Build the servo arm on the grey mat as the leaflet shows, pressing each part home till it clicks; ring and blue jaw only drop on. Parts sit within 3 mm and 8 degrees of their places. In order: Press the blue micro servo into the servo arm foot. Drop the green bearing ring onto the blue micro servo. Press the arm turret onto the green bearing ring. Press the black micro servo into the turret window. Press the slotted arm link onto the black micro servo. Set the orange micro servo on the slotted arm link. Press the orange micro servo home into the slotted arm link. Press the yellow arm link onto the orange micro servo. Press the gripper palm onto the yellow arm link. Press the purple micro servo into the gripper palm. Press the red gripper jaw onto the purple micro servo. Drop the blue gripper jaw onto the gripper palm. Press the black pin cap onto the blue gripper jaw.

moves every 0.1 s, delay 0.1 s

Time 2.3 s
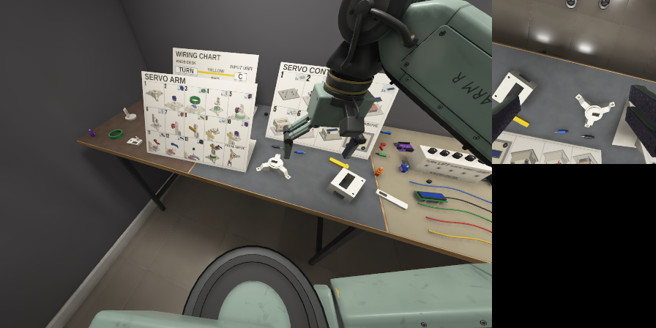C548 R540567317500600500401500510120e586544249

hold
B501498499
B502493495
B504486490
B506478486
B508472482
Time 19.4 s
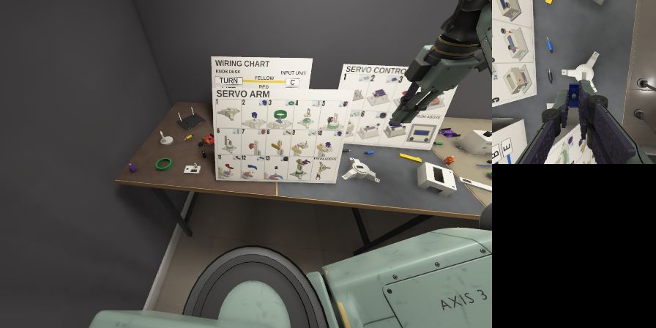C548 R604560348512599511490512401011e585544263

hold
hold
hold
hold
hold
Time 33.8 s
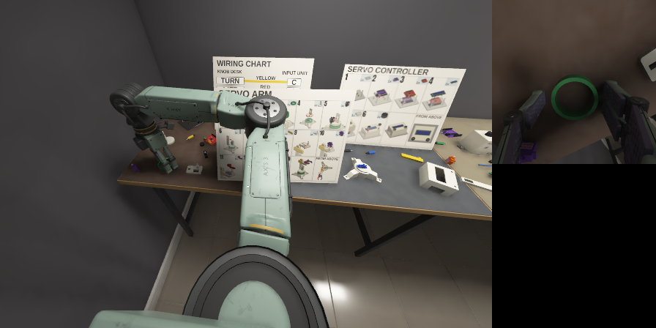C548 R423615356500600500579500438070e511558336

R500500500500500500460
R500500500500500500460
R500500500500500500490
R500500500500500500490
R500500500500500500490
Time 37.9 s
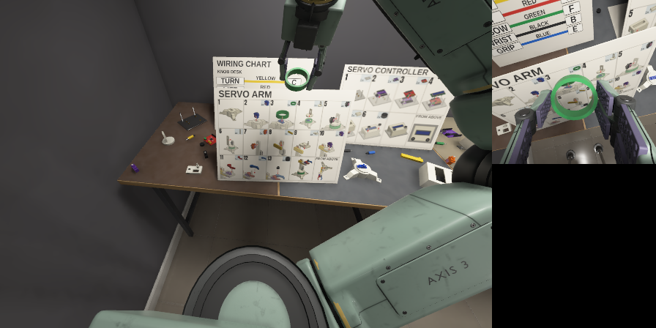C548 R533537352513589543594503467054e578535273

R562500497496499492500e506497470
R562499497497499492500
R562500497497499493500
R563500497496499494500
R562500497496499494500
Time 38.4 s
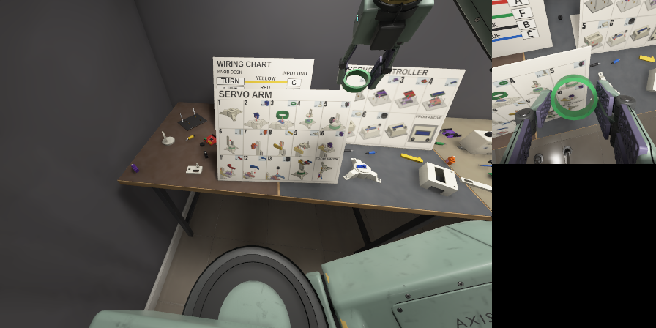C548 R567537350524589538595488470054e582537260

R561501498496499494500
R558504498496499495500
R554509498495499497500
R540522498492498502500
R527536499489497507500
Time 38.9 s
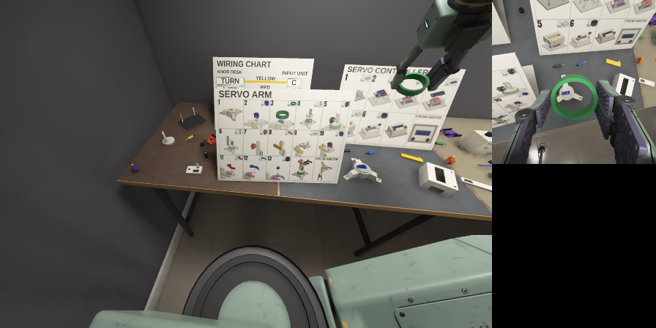C548 R599539348530590531594478474054e583538257

R513549500486497511500e503511512
R503558500484497514500e501508512
R498560500484497515500e501510513
R498561499486497514500e502510511
R499562499492497509500e507517501
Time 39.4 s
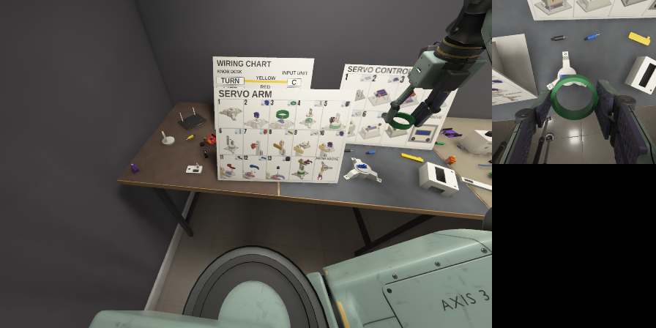C548 R606565348508599508598493483054e584544264

R500560499497497503500
R500557500
R500549501501498500500
R500539500
R500528499
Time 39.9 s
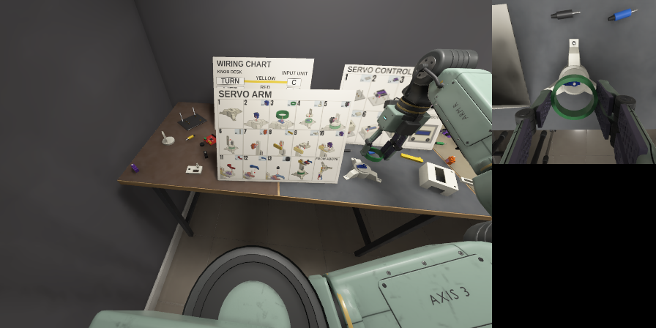C548 R606596348500600500599500488054e589556261

R500517500
R500510500
hold
R500501500
hold
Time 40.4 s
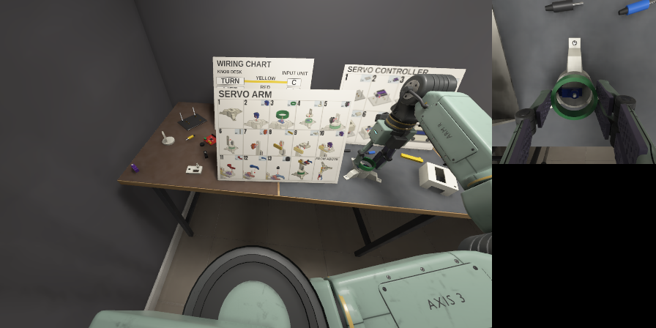C548 R606605347500600500599500489054e590560260

hold
R500501500
R500503500
R500505500
R500505500
R500504500
R500504500
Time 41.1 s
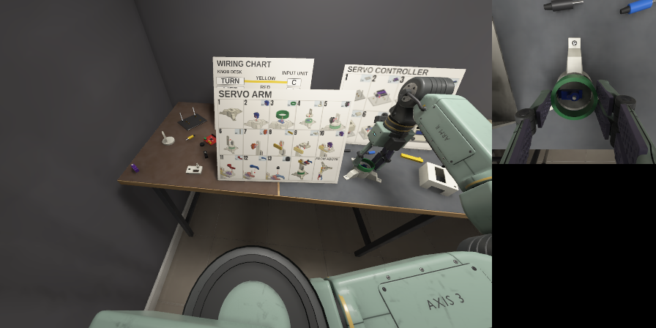C548 R606607347500600500599500489054e590561259

R500504500
R500504500
R500503500
R500503500
R500503500
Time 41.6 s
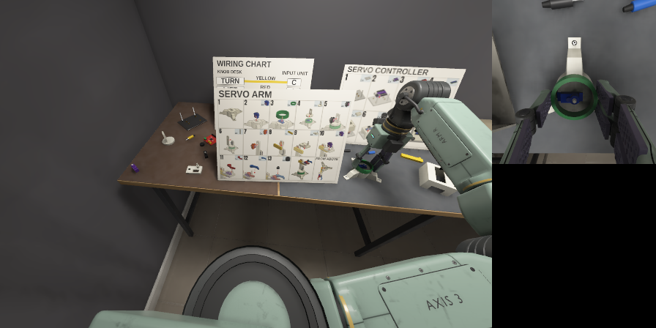C548 R606609347500600500599500489054e590562259

R500504500
R500500500
hold
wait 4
R500500500500500500512
hold
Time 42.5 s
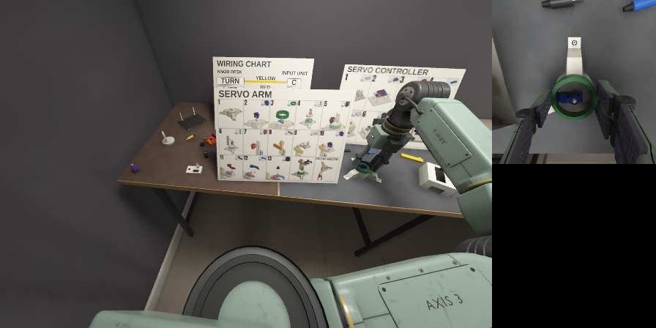C548 R606609347500600500599500489054e590562259

hold
hold
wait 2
R500499500
R500496500
R500491500
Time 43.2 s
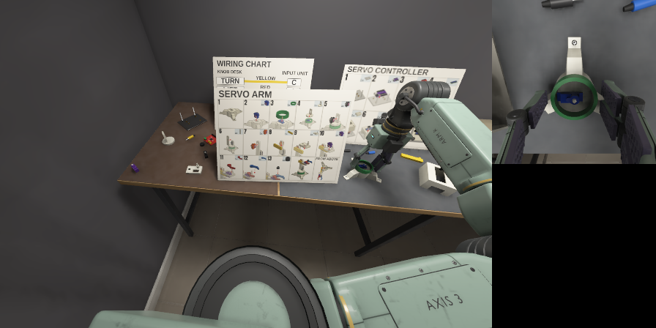C548 R606609347500600500599500489066e590562259

R500484500
R500475500500499500500
R500465500
R500456500499498500460
R500447500499497500460
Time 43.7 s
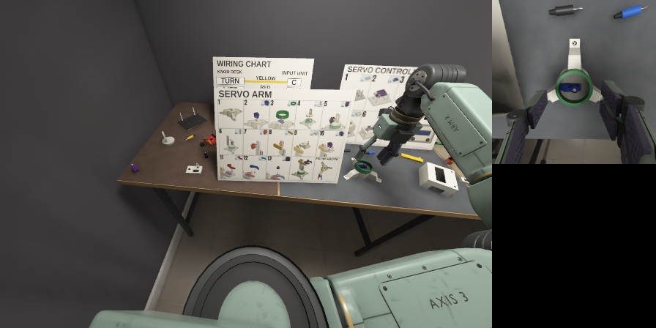C548 R606598347500600501599500489066e589557260

R500441500501497499460
R501439500504497496463
R501438501508497491500
R500437502512497486500e492477487
R499440502514497484500e497490487
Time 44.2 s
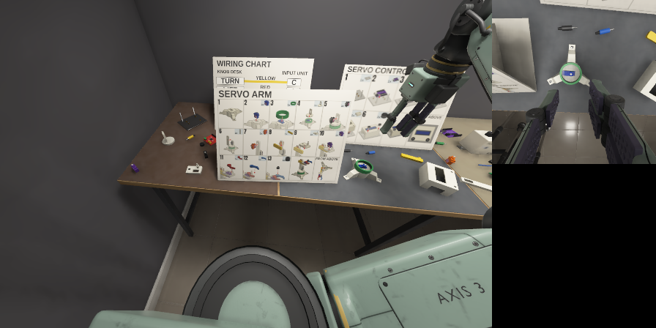C548 R606567348507600507600494495033e583541263

R496443502515497484500e500496490
R488453504513497487500e500498493
R474465507510496491500e499498498
R460479510507496495500e500501506
R448491513505496499500e498498508
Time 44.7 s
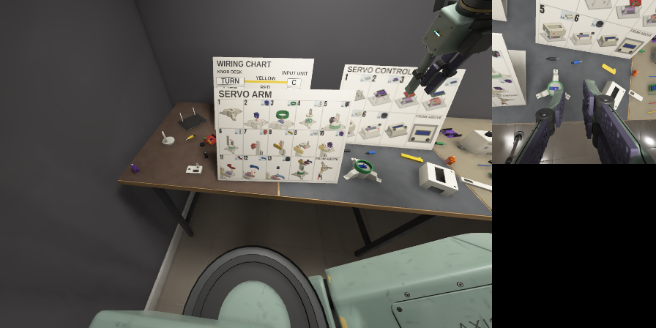C548 R600539349529591530596471497022e582537258

R442499514503496502500e495493509
R439500514502496504500
R438500515502496505500
R438501515502495505500
R437501514502495505500
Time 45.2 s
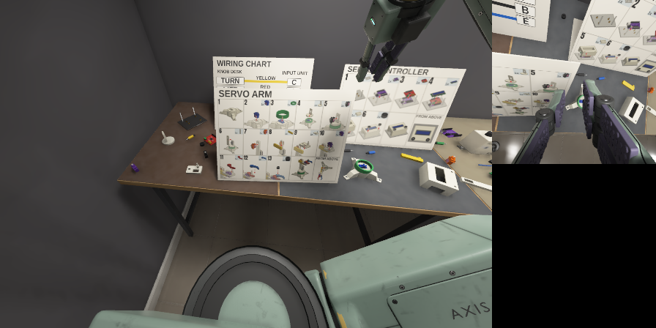C548 R570537357525589538596473501022e580535264

R438500514502495505500
R437500514502495505500e489496529
R437501514502495506500e488500534
R440501514501495506500e486499532
R439500514501495506500e482495530
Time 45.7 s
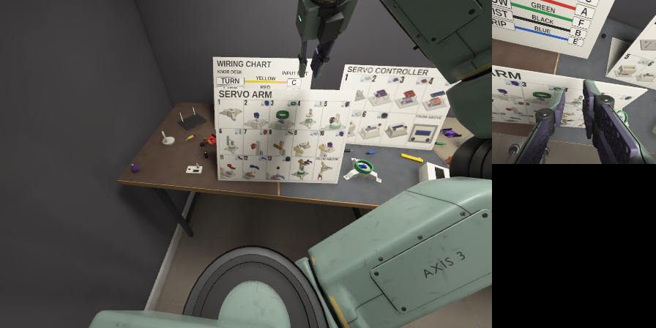C548 R536537364513589543598481509022e574532278

R437499514501495506500e478492530
R438500514501495505500e477493529
R440500514501495505500
R438500514500495506500e472502537
R438500514500496506500e468506540
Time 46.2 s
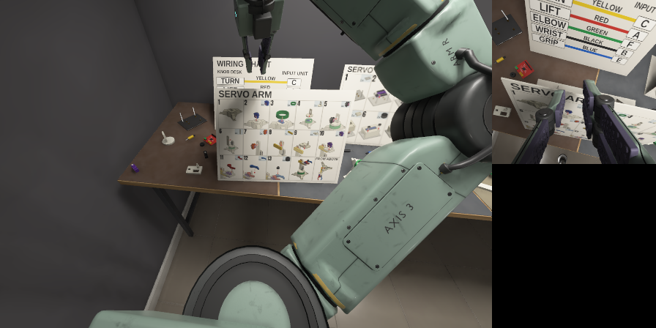C548 R503537372501589545598490518022e562528294

R438501515500496505500e466502534
R439500514500495504500e462503533
R438499513500495504500e458506535
R438501514500496504500e456504530
R439501514500496504500
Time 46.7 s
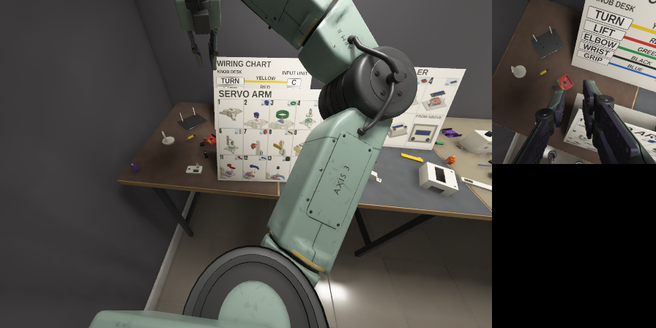C548 R470537379490590543597499526022e542530314

R440500513500496504500
R439499514500496504500e448506520
R439499515500496503500e443509519
R438501515499495503500
R444504513498496502500
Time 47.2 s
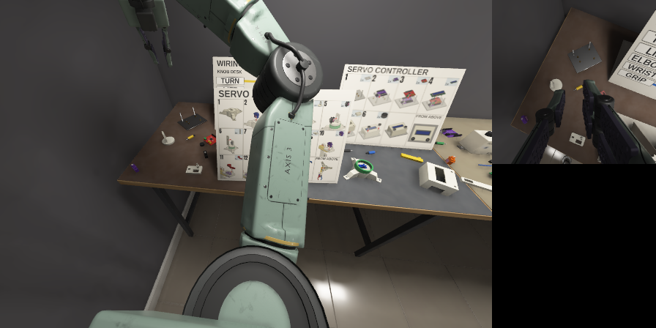C548 R436537386481590540594505533022e514532325

R451512511496496499500
R464525509493497496500
R479540505489497493500
R491552503485497490500
R498559501482497488500
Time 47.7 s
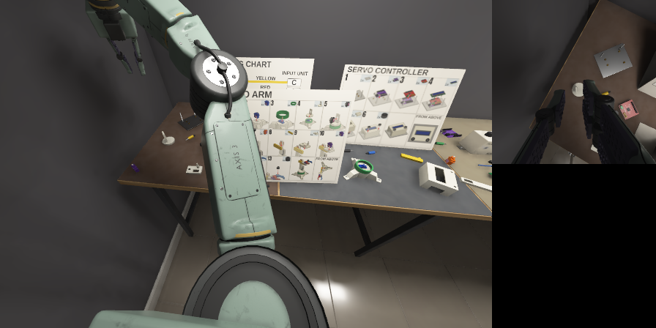C548 R414547391483595527592505538022e485535326

R500563499483497488500
R501562499487496491500
R501560500492497494500
R501556500497497498500
R501549499
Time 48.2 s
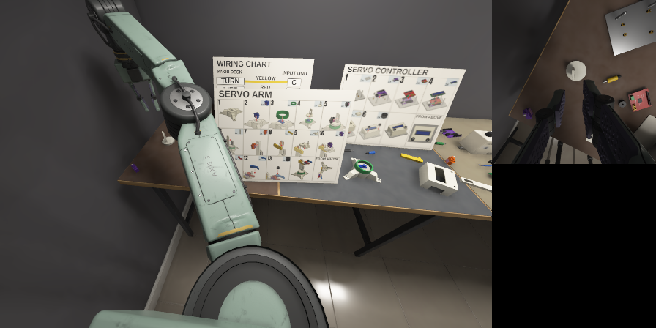C548 R413580391500600500590500543022e471549328

R501538500500499500500
R500526500
R499515500
R500507500
hold
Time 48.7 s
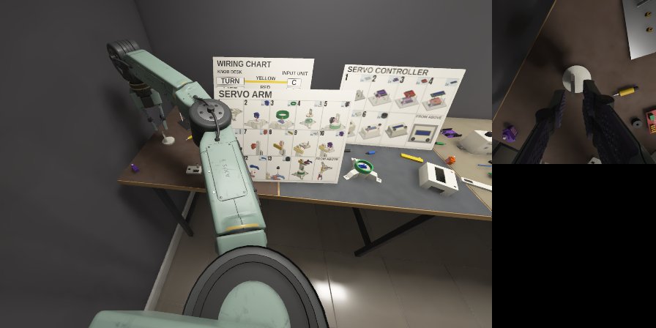C548 R413599391501600500589499545022e479559333

hold
hold
R499503500500499501500
R499506500
R499508500
R499509500500499500500
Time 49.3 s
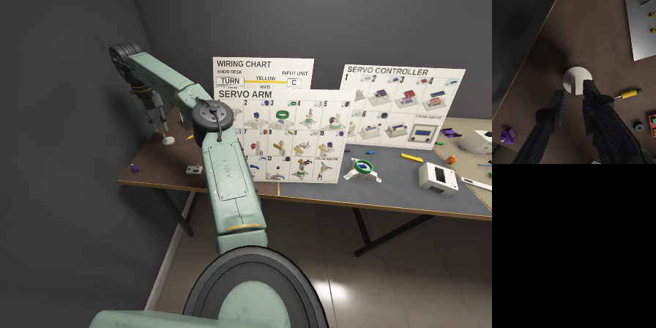C548 R413601391500600500589500546022e480560334

R500513500
R500516500
R500516500
R500513501
R500508501
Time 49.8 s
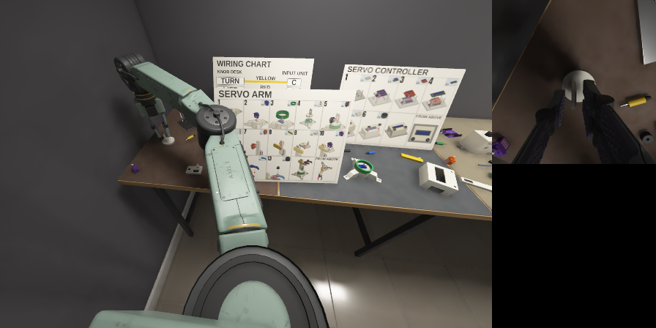C548 R413608391500600500588500547022e482564335

R500504500
hold
hold
R500500500500500500478
hold
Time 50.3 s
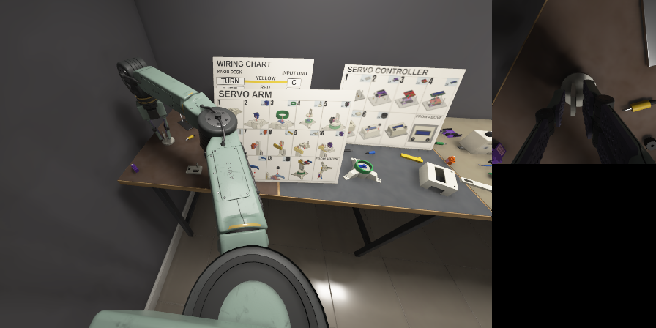C548 R413610391500600500588500547022e482565335

hold
hold
hold
hold
hold
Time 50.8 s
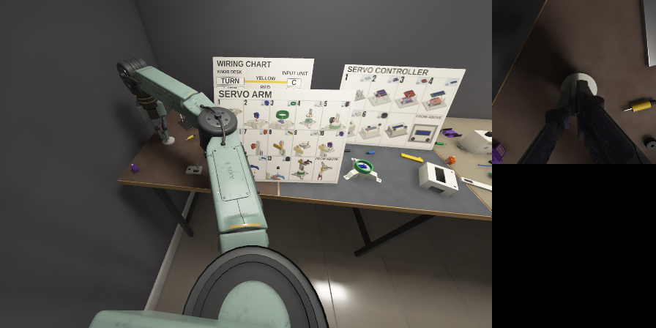C548 R413610391500600500588500547005e482565335

hold
hold
hold
R500497500
R500494500
R500487500
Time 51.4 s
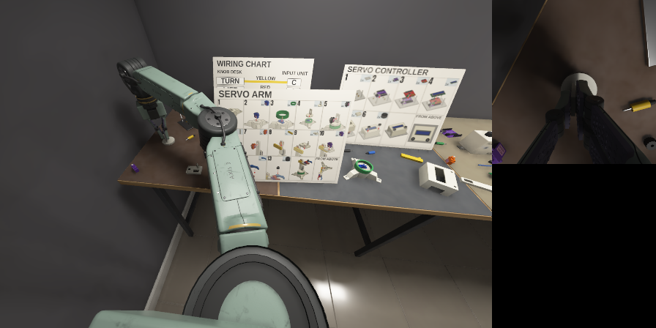C548 R413610391500600500588500547005e482565335

R500479500500501500500
R500468500500503500500
R500459500500505500500
R500449500500508500500
R500444500500510500500
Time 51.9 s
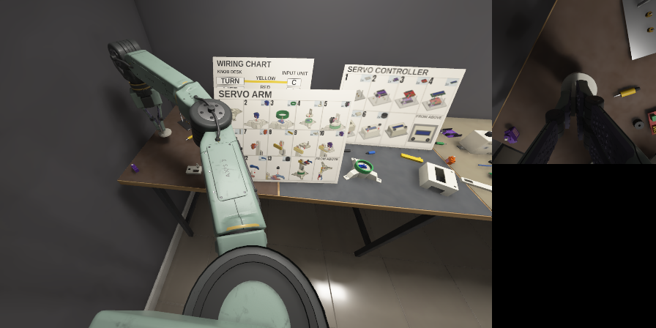C548 R413596391499600500590501543005e479558333

R499441499503511501500
R499441500506511503500
R500439501511512508500
R500440502516512512500
R500438503519511514500
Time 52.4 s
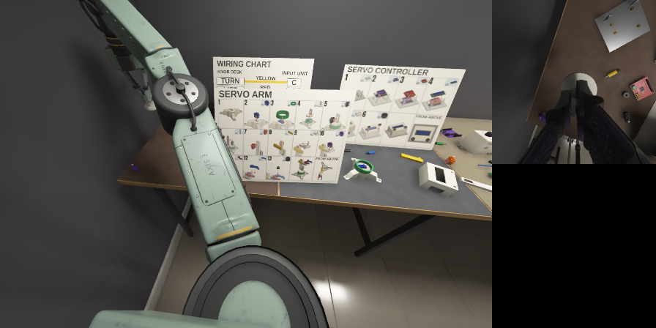C548 R412565391494599508597504524005e472541325

R500439501518511515500
R504445499514511514500
R512452498509510511500e525487495
R525466496504510507500e525495500
R538480493501510504500e534497501
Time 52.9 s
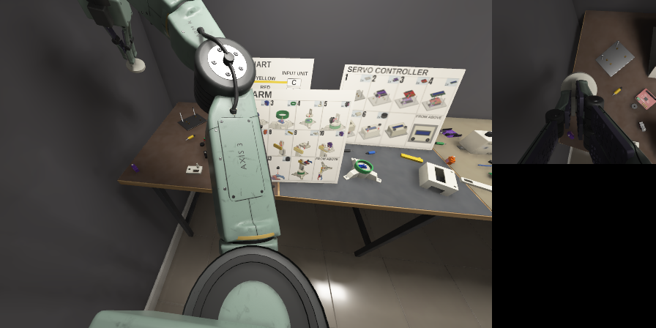C548 R415534391476589539597523507005e491529324

R550491491499511502500e547499500
R558497489498511501500e553501498
R560501488498511500500e554502495
R561502487498511500500e552503492
R562501487499511500500e549504489
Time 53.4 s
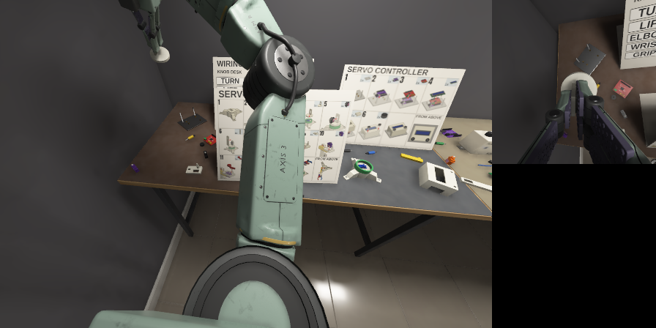C548 R441528386480587544595528488005e516529323

R562501487499512500500
R560502488498512499500
R561501488498512499500
R561501488499511499500e541500476
R561501487499511499500
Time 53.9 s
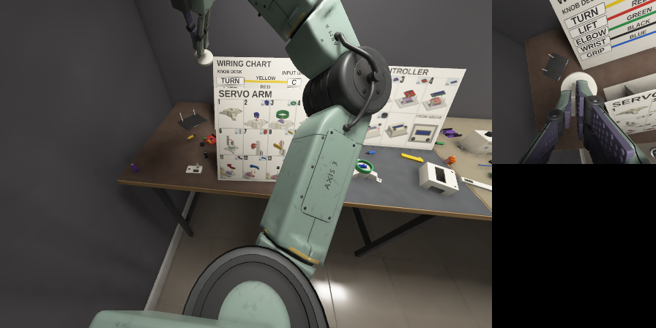C548 R473528379489587547590529468005e541531315

R561501487499512499500
R561501488499512499500
R561501488499512498500
R562501487499512498500e527507476
R561500487499512498500e525504472
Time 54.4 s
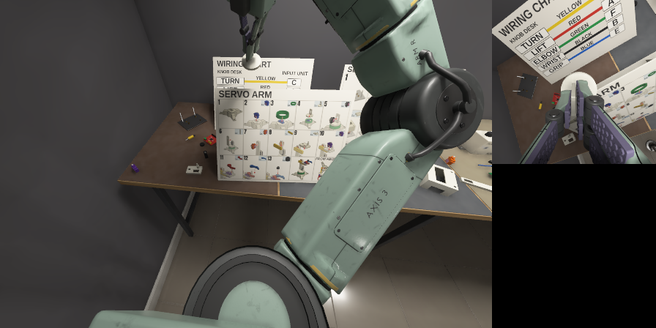C548 R506528372501587549582527449005e560533300

R560500488499512498500e522501469
R560500487499512498500e520498465
R559500487499512498500e518494461
R561500487499512498500e516496464
R560500487500512499500
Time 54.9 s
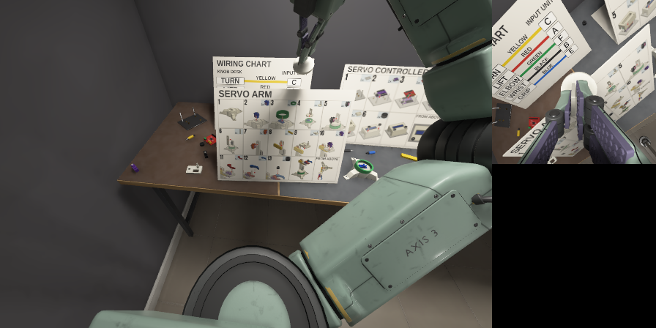C548 R538528365514588546569525432005e572533283

R560501487500512499500
R560500487499512499500
R560500487499512499500
R559500487500512499500
R559500487500512499500
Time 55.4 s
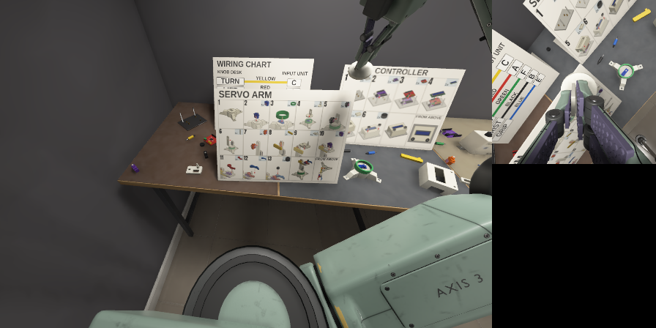C548 R571529358524588541553523418005e578535269

R559500487500512499500e504503489
R555504488500511499500
R550511490500511500500
R536523493499511503500
R523536495497511507500
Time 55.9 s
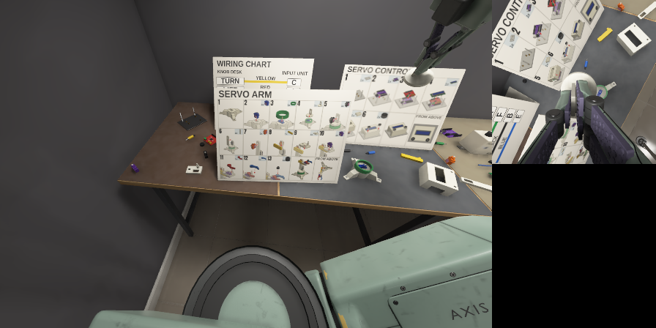C548 R601531351532588535535523409005e581537263

R511550497493511512500e506513500
R502558498489511517500e503507504
R499561498486511519500e502508511
R498560499486511518500e501507513
R498561499488512515500e503514510
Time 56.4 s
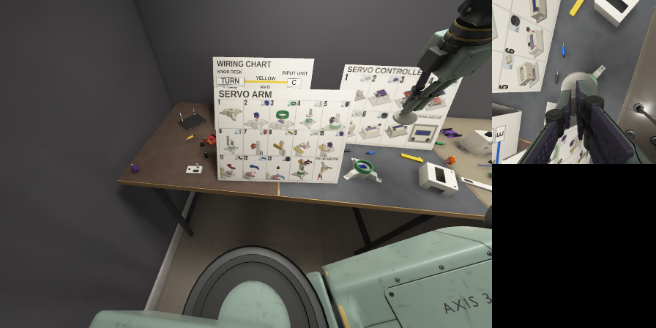C548 R607557349515598515511513401005e584543264

R499559499491511511500e505516504
R499555500496509506500e507515496
R500548500499508502500e507514491
R500537500500505500500
R500526500
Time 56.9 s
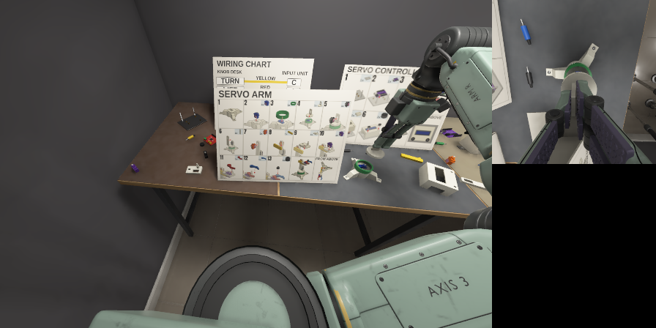C548 R606587349500600500491500400005e587550264

R500517500
R500509500
R500504500
hold
hold
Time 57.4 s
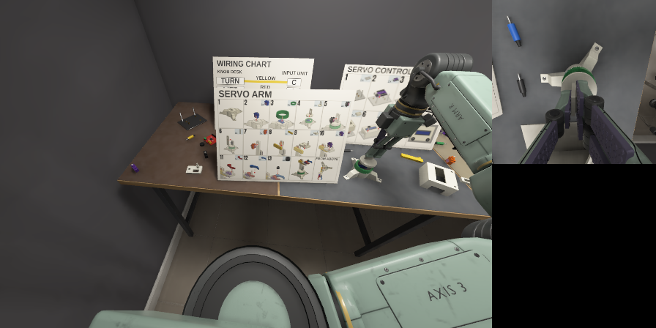C548 R606596349500600500489500401005e588554263

hold
R500501500500501500500
R500503500
R500504500
R500505499
R500505499
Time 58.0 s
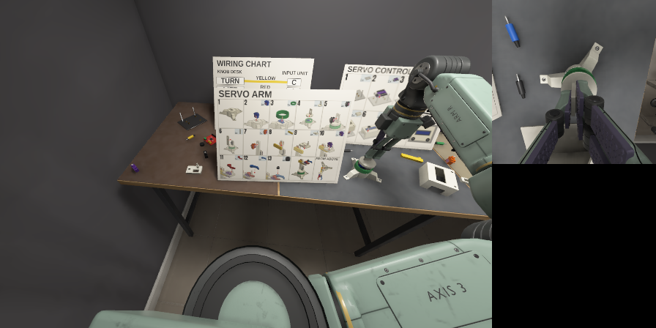C548 R606597349500600500488500401005e588555263

R500505500
R500505500
R500506500
R500505500
R500505500
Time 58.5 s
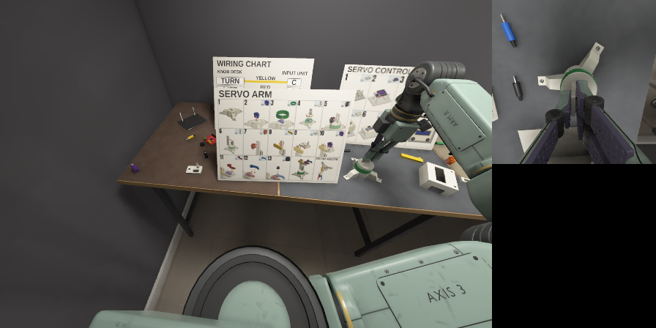C548 R606600349500600500488500401005e589556262

R500507500
R500508500500500500500
R500509500
R500510500
R500511500
R500511500
